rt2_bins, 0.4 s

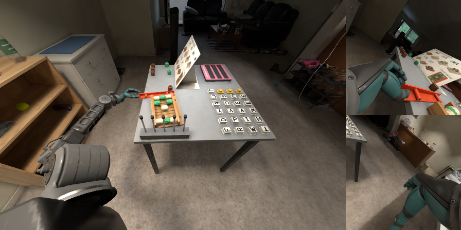R 433 -365 163, 0 0 -100, 100 0 0, 96, tips 15 -12 123, 21 106 124, 4 106 125, -13 107 122. L 275 786 17, 91 -30 -28, -31 -95 0, 24, tips 15 -28 124, 24 -68 125, 6 -67 125, -10 -40 65. Base. Head 63 49. Camera 195 70 556, 30 59 -75, 89 -45 0

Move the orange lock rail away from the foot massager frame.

0 128 128 128 128 128 128 0 128 128 128 128 128 128 128 128 128 128 128 128 132 127 127 128 128 128 189 128 130 128 128 129 128 128 129 128 128 128 129 128 128 128 128 128
